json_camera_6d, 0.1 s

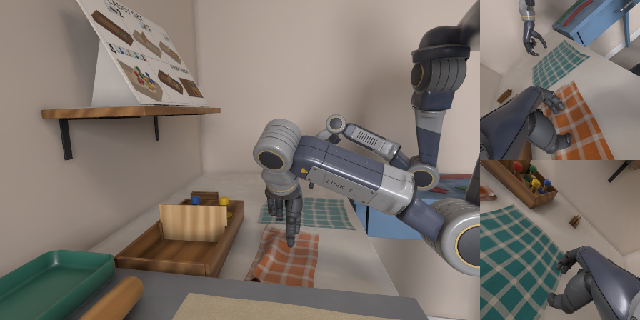R 219 88 977, 3 98 17, -100 1 8, 45, tips 15 17 124, 23 77 125, 6 77 125, -10 40 66, -22 40 59. L 112 158 597, 3 98 19, -25 19 -95, 45, tips 15 -17 124, 24 -77 125, 6 -77 126, -10 -40 66, -21 -39 59. Base. Camera 1114, -3 -98 -17
{"right": {"position": [0.219, 0.088, 0.977], "rotation": [-0.073, 0.174, -0.982, -0.997, 0.013, 0.076], "gripper": 0.045, "thumb": [0.015, 0.017, 0.124], "index": [0.023, 0.077, 0.125], "middle": [0.006, 0.077, 0.125], "ring": [-0.010, 0.040, 0.066], "little": [-0.022, 0.040, 0.059]}, "left": {"position": [0.112, 0.158, 0.597], "rotation": [0.968, 0.014, -0.250, -0.248, 0.193, -0.949], "gripper": 0.045, "thumb": [0.015, -0.017, 0.124], "index": [0.024, -0.077, 0.125], "middle": [0.006, -0.077, 0.126], "ring": [-0.010, -0.040, 0.066], "little": [-0.021, -0.039, 0.059]}, "base": [0.000, 0.000, 0.000]}

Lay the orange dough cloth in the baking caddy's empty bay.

{"right": {"position": [0.219, 0.088, 0.977], "rotation": [-0.073, 0.174, -0.982, -0.997, 0.013, 0.076], "gripper": 0.045, "thumb": [0.015, 0.017, 0.124], "index": [0.024, 0.077, 0.125], "middle": [0.006, 0.077, 0.125], "ring": [-0.010, 0.040, 0.065], "little": [-0.021, 0.040, 0.059]}, "left": {"position": [0.110, 0.162, 0.598], "rotation": [0.967, 0.014, -0.254, -0.252, 0.193, -0.948], "gripper": 0.046, "thumb": [0.015, -0.017, 0.124], "index": [0.024, -0.077, 0.125], "middle": [0.006, -0.077, 0.125], "ring": [-0.010, -0.040, 0.066], "little": [-0.021, -0.039, 0.059]}, "base": [0.000, 0.000, 0.000]}
